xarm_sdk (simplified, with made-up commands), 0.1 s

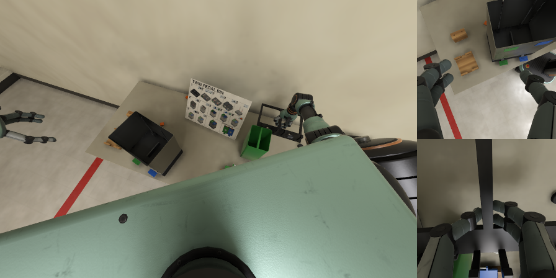R 428 -587 139, 0 0 -100, -58 -82 0, 10, tips 0 -12 145, 12 15 146, -12 15 146. L 522 507 465, 28 -45 -85, -88 -46 -4, 102, tips 0 60 146, 12 -59 147, -12 -59 147. Base. Camera 112 -16 920, 40 -11 -91, -27 -96 0
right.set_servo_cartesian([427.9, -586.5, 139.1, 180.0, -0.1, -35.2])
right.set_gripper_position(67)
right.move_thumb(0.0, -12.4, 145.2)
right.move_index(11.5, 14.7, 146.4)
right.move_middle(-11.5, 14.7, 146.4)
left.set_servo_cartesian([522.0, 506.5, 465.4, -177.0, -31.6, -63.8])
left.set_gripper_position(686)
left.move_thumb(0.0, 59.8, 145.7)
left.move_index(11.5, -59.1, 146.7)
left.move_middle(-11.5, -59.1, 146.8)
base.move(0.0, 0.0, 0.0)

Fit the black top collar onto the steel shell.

right.set_servo_cartesian([427.1, -586.0, 147.1, 180.0, -0.1, -35.2])
right.set_gripper_position(0)
right.move_thumb(0.0, 10.4, 133.3)
right.move_index(11.5, -3.1, 138.5)
right.move_middle(-11.5, -3.1, 138.5)
left.set_servo_cartesian([521.6, 506.9, 465.8, -177.0, -31.7, -63.8])
left.set_gripper_position(687)
left.move_thumb(0.0, 60.0, 145.7)
left.move_index(11.5, -59.7, 146.5)
left.move_middle(-11.5, -59.7, 146.6)
base.move(-0.2, 0.2, 0.0)
